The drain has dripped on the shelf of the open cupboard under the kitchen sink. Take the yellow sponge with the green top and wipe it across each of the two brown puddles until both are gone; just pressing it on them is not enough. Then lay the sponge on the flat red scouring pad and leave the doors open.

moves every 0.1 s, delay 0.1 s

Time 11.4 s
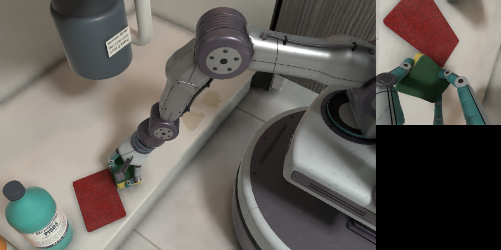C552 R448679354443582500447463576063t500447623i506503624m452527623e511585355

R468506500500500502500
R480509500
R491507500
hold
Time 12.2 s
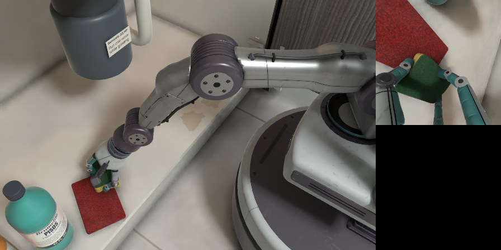C552 R438682354442581500447462576063t500447623i506503624m452527623e510594355

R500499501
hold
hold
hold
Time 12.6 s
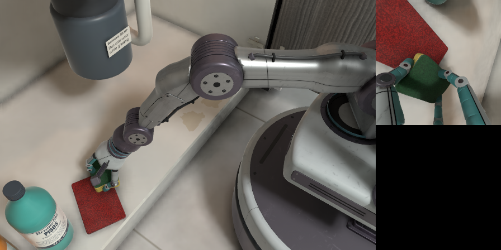C552 R438682354442581500447462576063t500447623i506503624m452527623e510594355

R500492492500498500500
R500486482500496500500
R500488472500495500500
R501497467500494500500
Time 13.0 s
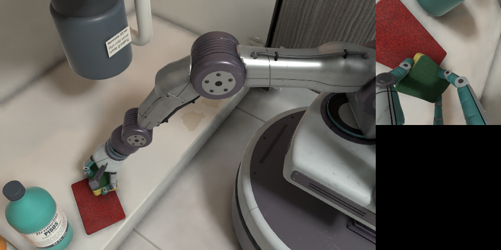C552 R438679347442581498444462573063t500447623i506503624m452527623e510591351

R500506472500494501500
R500512481
R501509490499498500500
hold
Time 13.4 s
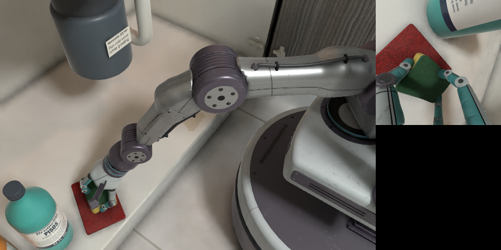C552 R438682338442581494440462570063t500447623i506503624m452527623e510595347

hold
R500499500500500500500
hold
hold
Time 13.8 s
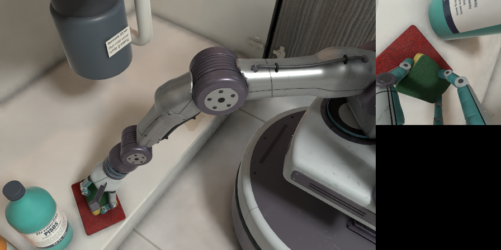C552 R438682338442581494439462570063t500447623i506503624m452527623e510595347

R500498500t500509500i516509501m510494500
R500496500t500498501i553531494m500500501
R500494500t500483500i558534494m488507501
R503493501t500470492i548528489m474515492
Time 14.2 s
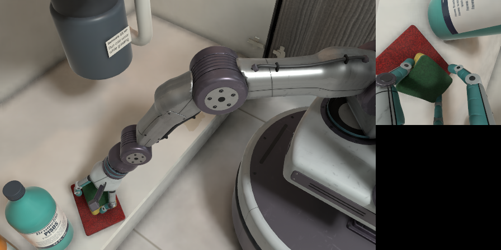C552 R438681338442581494439462570101t500441624i546527625m448530623e510594347

R514492502t500469483i528516487m471517483
R527490503t500482489i513508492m484509489
R538486505t500495497m495503495
R545484506
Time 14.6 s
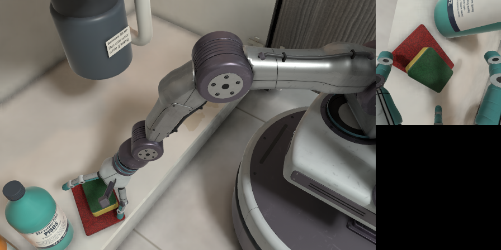C552 R448677339441581494440462570119t500415613i573542613m425543612e512583347

R548482506t500499499m501499501
R547482506t500500499
R539484505
R530488504
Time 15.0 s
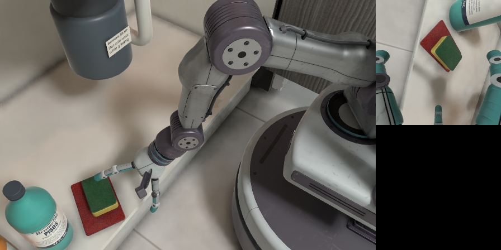C552 R467670341441581494440462570119t500415612i574543613m426543613e517570347

R517493503
Rt500500501
R501499501
hold
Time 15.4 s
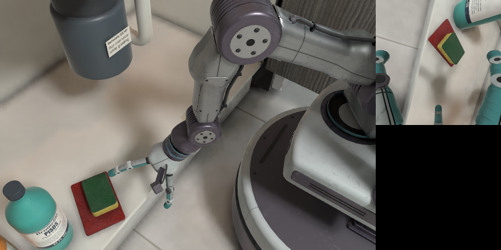C552 R472668342442581494440462570119t500414612i574543613m426543613e518567347

hold
hold
hold
hold
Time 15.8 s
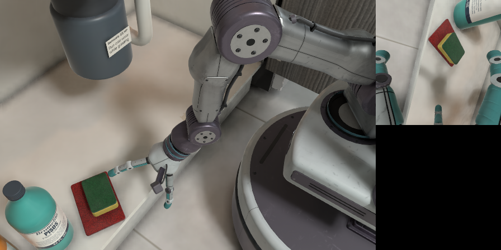C552 R472668342442581494440462570119t500415613i574543613m426543613e518567347

hold
hold
hold
hold
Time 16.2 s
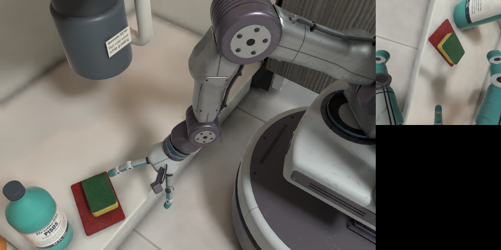C552 R472668342442581494440462570119t500415613i574543613m426543613e518567347

hold
hold
hold
hold
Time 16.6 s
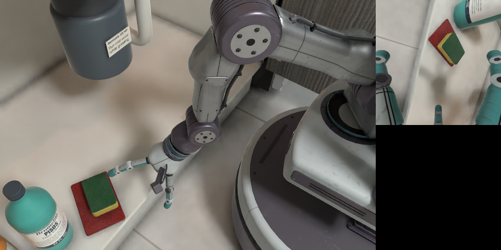C552 R472668342442581494440462570119t500415613i574543613m426543613e518567347

done
